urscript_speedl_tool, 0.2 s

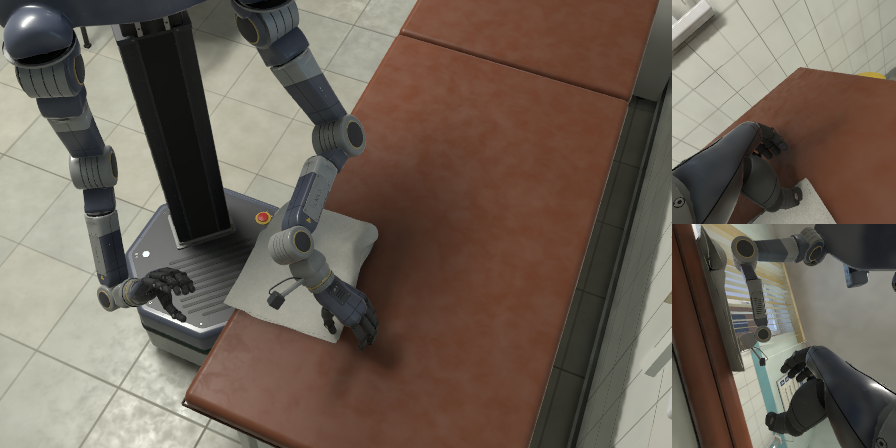R -316 1364 752, 71 -12 -70, 27 -86 43, 60, tips 15 9 125, 21 85 125, 4 85 125, -13 85 121, -28 87 109. L 29 1352 669, 12 98 -14, -83 17 53, 57, tips 15 -10 124, 21 -82 126, 4 -83 125, -12 -83 122, -27 -85 110. Camera 2073, 0 82 57, 100 0 0

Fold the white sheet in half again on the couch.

speedl(in_tool([0.000, 0.000, 0.000, 0.00, 0.00, 0.00]), a=5) # right
rq_move(95) # right
set_thumb([0.000, 0.000, 0.000]) # right
set_index([0.000, 0.000, 0.000]) # right
set_middle([0.000, 0.000, 0.000]) # right
set_ring([0.000, 0.000, 0.000]) # right
set_little([0.000, 0.000, 0.000]) # right
speedl(in_tool([0.002, 0.000, -0.014, 0.00, 0.00, 0.00]), a=5) # left
rq_move(108) # left
set_thumb([0.002, -0.005, 0.000]) # left
set_index([0.000, 0.000, 0.000]) # left
set_middle([0.000, 0.000, 0.000]) # left
set_ring([0.000, 0.000, 0.000]) # left
set_little([0.000, 0.000, 0.000]) # left
